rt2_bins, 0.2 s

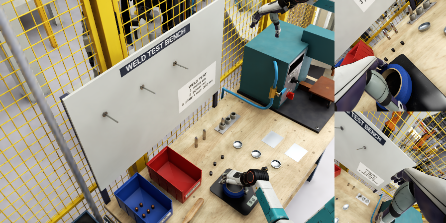R 601 -142 1597, 0 0 -100, 100 0 0, 93, tips 15 -10 122, 21 103 119, 4 105 123, -13 105 119, -28 101 98. L 466 166 944, 0 0 -100, -100 0 0, 93, tips 16 12 122, 22 -108 117, 4 -107 122, -12 -106 119, -28 -99 100. Camera 63 929 2334, 51 -47 -72, -73 -68 -7

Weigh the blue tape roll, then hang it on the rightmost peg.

0 128 128 128 128 128 128 0 128 128 128 128 128 128 128 128 128 128 128 128 128 128 128 128 128 127 128 128 128 10 127 129 128 128 129 128 128 128 128 128 128 128 128 128 128
